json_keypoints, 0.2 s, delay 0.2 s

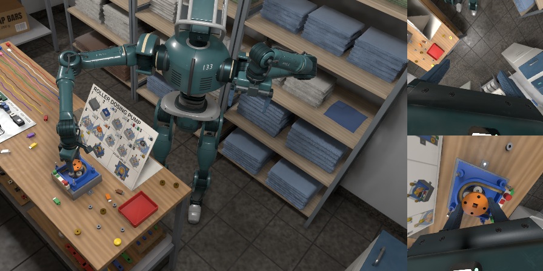R 491 -403 980, 1 0 -100, 100 1 1, 56. L 397 232 1390, 0 0 -100, 0 100 0, 110. Base. Camera 1362 120 2206, -69 -1 -72, -15 98 12
{"right": {"points": [490.6, -402.8, 1100.4, 453.3, -403.1, 980.2, 529.4, -402.0, 980.7]}, "left": {"points": [397.5, 232.4, 1510.0, 397.3, 297.3, 1389.9, 397.4, 167.3, 1390.0]}, "base": [0.0, 0.0, 0.000]}

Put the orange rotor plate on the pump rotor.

{"right": {"points": [490.2, -402.9, 1089.2, 457.3, -403.2, 969.0, 524.6, -402.3, 969.4]}}
